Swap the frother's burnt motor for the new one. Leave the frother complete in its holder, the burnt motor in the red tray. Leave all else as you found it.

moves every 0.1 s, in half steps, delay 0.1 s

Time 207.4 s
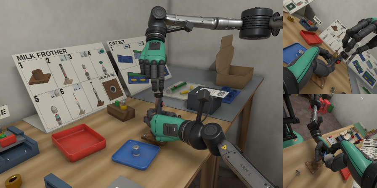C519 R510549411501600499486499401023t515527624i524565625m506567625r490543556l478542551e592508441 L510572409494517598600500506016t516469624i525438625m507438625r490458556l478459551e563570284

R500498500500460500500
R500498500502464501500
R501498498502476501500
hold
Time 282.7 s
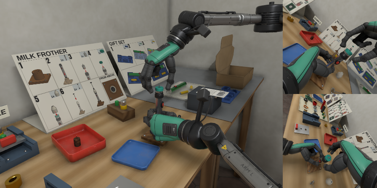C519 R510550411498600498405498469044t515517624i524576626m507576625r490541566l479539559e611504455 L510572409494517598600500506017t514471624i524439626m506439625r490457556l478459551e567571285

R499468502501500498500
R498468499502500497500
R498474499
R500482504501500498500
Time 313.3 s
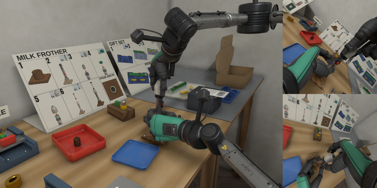C519 R510552411499600501477499597041t514519625i524575626m507574625r490541565l478539559e587502435 L510572409494517598600500506017t515472625i525440626m507439625r490457556l478459551e568570285

R501496498498500499500
R501492498497494496500
R501492498497464496500
R501496498498430499500
R502500501499410502500e559492563
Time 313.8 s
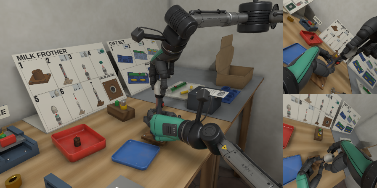C519 R510551410501600500468500595041t514519625i524575626m507574625r490540566l479539560e588502436 L509572409494517598600500506017t515472625i525440626m507439625r490457556l478459551e568570285

R502500501499404502500
R502500501498402499500
R500498500498402499500
R500498500497404501500e556504539
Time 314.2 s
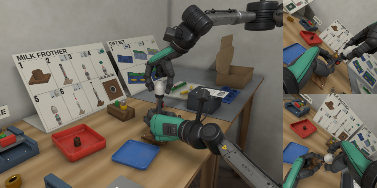C519 R510551410501600500417501556041t514519625i524575626m507574625r490540566l479539560e600501448 L510572409494518598600500506017t515472625i525440626m507439625r490457556l478459551e567570285

R500498500497404501500
R502498501499404502500
R500500500496404503500
R499500502497404501500
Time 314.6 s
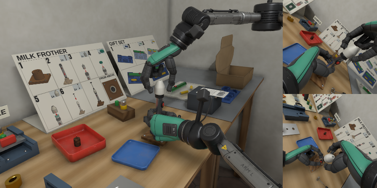C519 R511550410502600501400502492041t514519625i524575626m507574625r490540566l479539560e609503454 L510572409494517598600500506017t515472625i525440626m507439625r490457556l478459551e567571285

R499500502497404501500
R500498500497404501500
R500500500497404501500e452518466
R498500499497402501500
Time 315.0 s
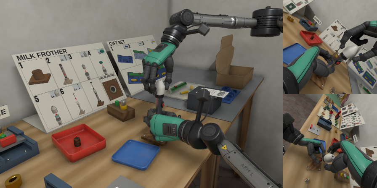C519 R511551411501600500426501433041t514519625i524575626m507574625r490540566l479539560e606508452 L510572409494518598600500506017t515472625i525440626m507439625r490457556l478459551e567571285

R498500499499402502500
R501500498500402500500
R501498498500410500500
R501498498500442500500
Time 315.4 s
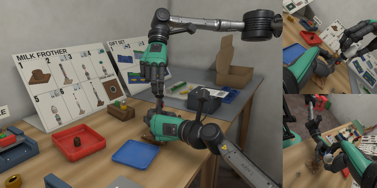C519 R511551411500600500485500401041t514519625i524575626m507574625r490540566l479539560e593509441 L510572409494517598600500506017t515472625i525440626m507439625r490457556l478459551e567570285

R500500500503476499500
hold
hold
R502500501500500500500
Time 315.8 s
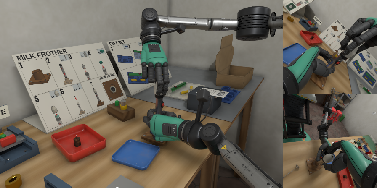C519 R510550411501600500511500401041t514519625i524575626m507574625r490540566l479539560e586507433 L510572409494517598600500506017t515472625i525440626m507439625r490457556l478459551e567570285

hold
hold
Rt501506500i500494500m500495500
R500498500
Ri500494500m500495500
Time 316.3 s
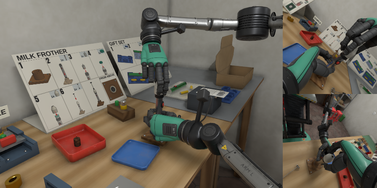C519 R511551411501600500511500401039t515520625i524574626m507574625r490540566l479539560e586507433 L510572409494517598600500506017t515472625i525440626m507439625r490457556l478459551e567570285

Rt500505500i500494500m500495500
Rt500499500i500494500m500495500
Rt500499500i500494500m500495500
Rt500503499i499498499m500499499
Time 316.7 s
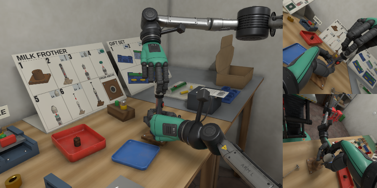C519 R511550411501600500511500401027t515524625i524566626m507567625r490540566l479539560e586507433 L510572409494517598600500506017t515472625i525440626m507439625r490457556l478459551e567570285

Rt501512498i499497499m500498499r500500499l500500499
Rt501520495i499494498m499496498r500500497l500500497
Rt502522494i499491497m499493497
Rt501520494i499490497m499492497r500500497
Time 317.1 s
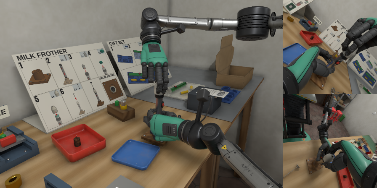C519 R510550411501600500511500401025t515526624i524565626m506566625r490540565l479539559e586507433 L509572409494517598600500506017t515472625i525440626m507439625r490457556l478459551e567570285

Ri498489497m500491497r500500497l501501498 Lt502480494i497511497
Rl501501498
Rr500500497l501501498
Rm500492497r500501497l500500498
hold
Rr500501497l500500498
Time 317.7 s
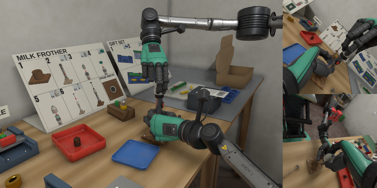C519 R511550411501600500511500401024t515526624i524565626m506566625r490540560l479541554e586507433 L510572409494517598600500506017t515472624i523440626m507439625r490457556l478459551e568570285

hold
hold
Rr500501499l500501499
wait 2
R500500500500516500500r499501499l500501499
R498500499500532500500e529502535
